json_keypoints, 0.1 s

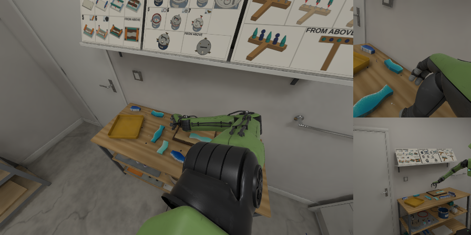R 420 -520 1025, 40 7 -91, 56 -81 19, 59, tips 15 10 124, 24 83 125, 6 83 125, -10 41 66. Base. Head -57 46. Camera 93 -68 1669, 38 -59 -72, -84 -54 0
{"arm": {"points": [371.9, -528.0, 1134.5, 397.8, -488.1, 1017.5, 441.9, -551.6, 1032.1], "thumb": [14.6, 9.7, 124.5], "index": [23.5, 83.3, 125.3], "middle": [6.0, 83.2, 125.2], "ring": [-9.9, 40.6, 66.0]}, "base": [0.0, 0.0, 0.000], "head": [-1.000, 0.801]}

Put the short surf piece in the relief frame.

{"arm": {"points": [369.3, -535.4, 1121.0, 404.3, -493.8, 1007.0, 438.7, -563.6, 1019.3], "thumb": [14.9, 8.9, 124.4], "middle": [6.0, 83.1, 125.2], "ring": [-9.9, 40.5, 66.1]}, "base": [0.2, 0.0, 0.000]}
